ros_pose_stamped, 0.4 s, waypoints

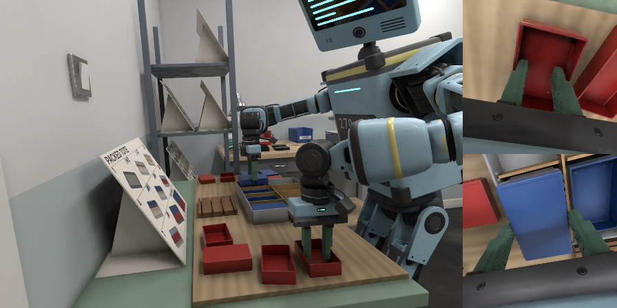R 446 -104 90, 0 0 -100, -3 100 0, 69. L 395 392 33, 0 0 -100, 100 -1 0, 30. Base. Camera 610 909 344, -8 -98 -16, -99 9 -5
right_pose: {position: {x: 0.4463, y: -0.1037, z: 0.0904}, orientation: {x: -0.017, y: 1.000, z: -0.001, w: 0.000}}
right_gripper: {position: 0.0694}
left_pose: {position: {x: 0.3947, y: 0.3922, z: 0.0329}, orientation: {x: 0.711, y: 0.703, z: -0.001, w: 0.000}}
left_gripper: {position: 0.0301}
base: {forward: 0.0000, left: 0.0000, turn_left: 0.000}

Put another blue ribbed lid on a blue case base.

right_pose: {position: {x: 0.4461, y: -0.1040, z: 0.0773}, orientation: {x: -0.016, y: 1.000, z: -0.001, w: 0.000}}
right_gripper: {position: 0.0610}
left_pose: {position: {x: 0.3947, y: 0.3921, z: 0.0326}, orientation: {x: 0.711, y: 0.703, z: -0.001, w: 0.000}}
base: {forward: 0.0000, left: -0.0001, turn_left: 0.000}
